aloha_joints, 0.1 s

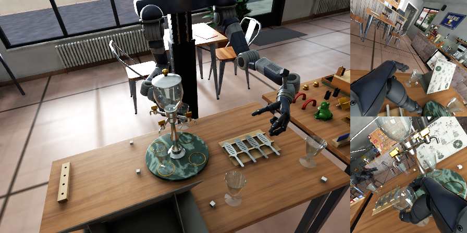R joints 20 -19 12 110 73 -59 -1, 419 -197 145, 41 83 -38, 90 -44 0, 58, tips 14 11 125, 23 86 126, 6 82 125, -10 42 56, -22 42 51. L joints 4 58 -2 29 73 -56 -6, 734 38 223, -3 -93 -37, -100 3 0, 96, tips 15 12 123, 24 -105 125, 6 -107 125, -10 -40 66, -21 -39 60. Torso joints 561. Base. Camera 1249 -420 765, -78 18 -61, 30 95 -10
[0.063, 1.016, -0.039, 0.499, 1.276, -0.977, -0.097, 1.00, 0.015, 0.012, 0.123, 0.024, -0.105, 0.125, 0.006, -0.107, 0.125, -0.010, -0.040, 0.066, -0.021, -0.039, 0.060, 0.354, -0.325, 0.218, 1.913, 1.270, -1.031, -0.024, 0.61, 0.014, 0.011, 0.125, 0.023, 0.086, 0.126, 0.006, 0.082, 0.125, -0.010, 0.042, 0.056, -0.022, 0.042, 0.051, 0.561, 0.000, 0.000, 0.000]

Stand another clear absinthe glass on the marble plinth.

[0.063, 1.016, -0.039, 0.500, 1.276, -0.977, -0.097, 1.00, 0.015, 0.012, 0.123, 0.023, -0.106, 0.125, 0.007, -0.107, 0.125, -0.010, -0.040, 0.066, -0.021, -0.039, 0.060, 0.403, -0.296, 0.309, 1.886, 1.302, -1.090, -0.037, 0.45, 0.015, 0.023, 0.124, 0.023, 0.081, 0.126, 0.006, 0.074, 0.124, -0.010, 0.042, 0.056, -0.021, 0.041, 0.052, 0.561, 0.000, 0.000, 0.000]
